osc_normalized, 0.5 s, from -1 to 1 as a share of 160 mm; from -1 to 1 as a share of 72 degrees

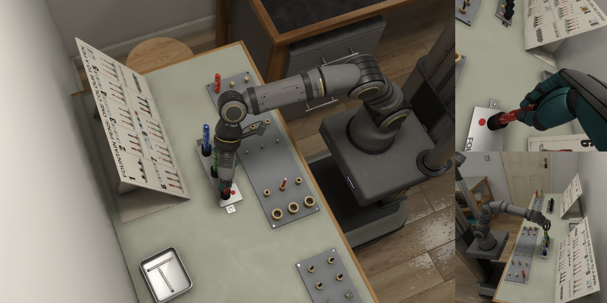R 560 46 966, 0 -1 -100, 53 85 -1, 4, tips 13 30 104, 18 46 105, 4 47 106. Base. Camera 776 476 2148, -19 -39 -90, -92 38 3

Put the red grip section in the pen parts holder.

[-0.001, 0.004, 0.015, 0.002, -0.001, 0.006, 1.00, 0.000, 0.000, 0.000, 0.000, 0.000, 0.000, 0.000, 0.000, 0.000, 0.000, 0.000, 0.000]
